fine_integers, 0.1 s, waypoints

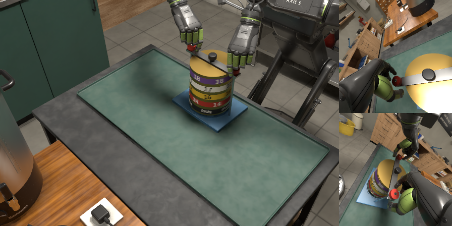R 512 -83 231, 0 0 -100, 20 98 0, 28, tips 15 17 124, 15 76 125, 6 44 74, -10 40 66, -22 39 60. L 512 103 232, 0 0 -100, -94 -34 -1, 29, tips 15 -17 124, 15 -77 126, 6 -43 74, -10 -40 66, -22 -39 60. Camera 1241 614 899, -47 -54 -70, -73 68 -3
51242,-8317,23124,-3223,-31241,32,2799,1506,1698,12412,1536,7640,12493,640,4353,7382,-1019,3999,6620,-2162,3886,5972,51233,10275,23227,-25662,18024,-25,2863,1545,-1659,12443,1494,-7702,12563,622,-4342,7416,-995,-4042,6585,-2163,-3924,5968

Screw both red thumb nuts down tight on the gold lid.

51332,-8519,23213,-3296,-31259,77,2397,1506,2198,12412,1536,7240,12493,642,4331,7369,-1023,3990,6621,-2137,3886,5973,51285,10369,23220,-25633,18108,-51,2386,1545,-2159,12443,1494,-7102,12563,621,-4329,7327,-996,-4044,6601,-2144,-3926,5972
